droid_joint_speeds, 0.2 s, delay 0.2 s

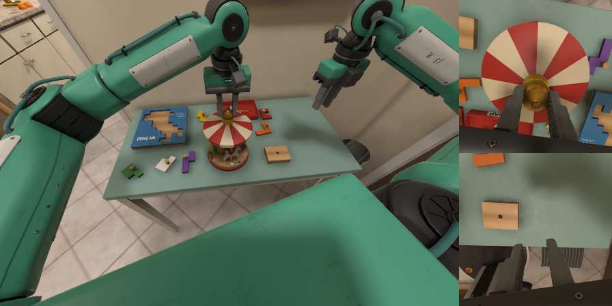R joints 91 86 -64 125 -74 112 -134, 386 -431 230, 0 0 -100, -5 -100 0, 27. L joints 92 -5 -71 87 91 -109 -103, 470 -161 218, 0 0 -100, 28 96 0, 28. Torso joints 510. Camera 123 -30 512, 55 -22 -81, -37 -93 0

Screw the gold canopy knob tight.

[0.00, 0.00, 0.00, 0.00, 0.00, 0.00, 0.00, 0.76, -0.02, -0.01, 0.02, -0.01, -0.02, -0.02, -1.50, 0.79, 0.000]
